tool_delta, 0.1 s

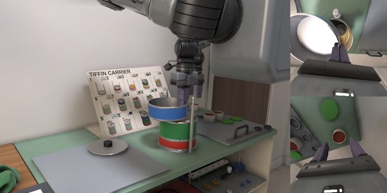R 290 322 1446, 0 100 0, -43 0 90, 68. L 147 248 952, -1 100 0, 87 1 49, 6. Base. Camera 414, 0 23 97, 100 -1 0

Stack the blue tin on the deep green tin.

R500500500 L500514502502500501494 B500500500
